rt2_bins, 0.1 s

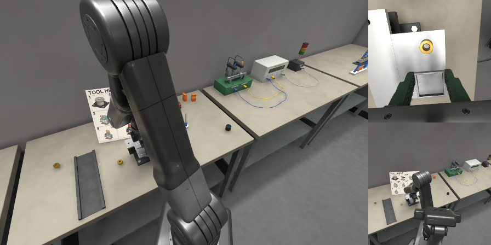R 356 255 137, 1 0 -100, -79 -61 -1, 46. Base. Camera -87 14 736, 72 10 -68, 14 -99 0

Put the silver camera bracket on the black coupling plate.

0 128 128 128 128 128 128 171 128 128 128
